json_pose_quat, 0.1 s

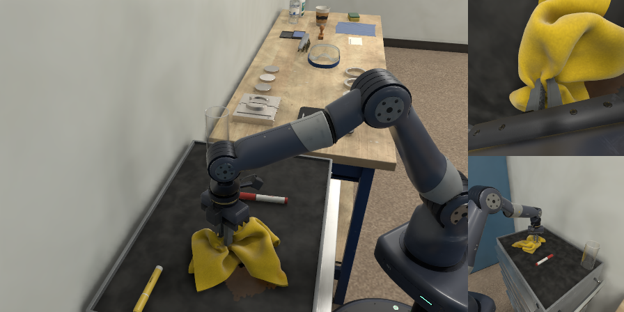R 559 -224 29, 1 1 -100, -27 96 1, 8. Camera 898 396 756, -42 -71 -57, -86 51 0
{"arm": {"position": [0.559, -0.224, 0.029], "rotation": [0.004, -0.138, 0.990, 0.006], "gripper": 0.008}}

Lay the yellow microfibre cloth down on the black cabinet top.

{"arm": {"position": [0.566, -0.271, 0.025], "rotation": [0.002, -0.138, 0.990, 0.003], "gripper": 0.005}}
